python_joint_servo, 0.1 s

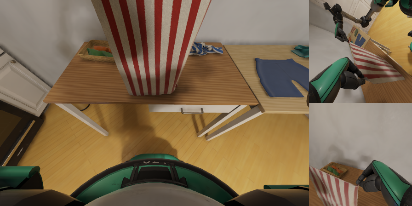R joints 75 43 -14 120 72 -96 61, 451 -147 1303, 21 57 -79, 97 -1 25, 0, tips 7 46 122, 18 41 122, 6 45 63, -10 43 56, -22 42 51. L joints 96 39 -36 96 101 -102 -37, 451 137 1291, 39 0 -92, 3 100 2, 0, tips 14 -38 126, 17 -51 126, 7 -45 63, -10 -43 56, -22 -41 51. Torso joints 267. Base. Head 0 52. Camera 117 0 1306, 53 0 -85, 0 -100 0
right.servo_j([1.305, 0.759, -0.248, 2.086, 1.259, -1.684, 1.070])
right.gripper.move(0.000)
right.move_thumb(0.007, 0.046, 0.122)
right.move_index(0.018, 0.041, 0.122)
right.move_middle(0.006, 0.045, 0.063)
right.move_ring(-0.010, 0.043, 0.056)
right.move_little(-0.022, 0.042, 0.051)
left.servo_j([1.680, 0.689, -0.634, 1.676, 1.761, -1.778, -0.653])
left.gripper.move(0.000)
left.move_thumb(0.014, -0.038, 0.126)
left.move_index(0.017, -0.051, 0.126)
left.move_middle(0.007, -0.045, 0.063)
left.move_ring(-0.010, -0.043, 0.056)
left.move_little(-0.022, -0.041, 0.051)
torso.move(0.267)
base.move(0.000, 0.000, 0.000)
head.move(-0.001, 0.906)

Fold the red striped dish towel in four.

right.servo_j([1.304, 0.777, -0.212, 2.141, 1.304, -1.721, 1.111])
right.move_thumb(0.016, 0.059, 0.117)
right.move_index(0.021, 0.030, 0.116)
left.servo_j([1.674, 0.716, -0.606, 1.748, 1.800, -1.791, -0.590])
left.move_thumb(0.017, -0.061, 0.117)
left.move_index(0.021, -0.032, 0.118)
left.move_middle(0.007, -0.044, 0.063)
left.move_little(-0.021, -0.041, 0.051)
head.move(0.000, 0.905)
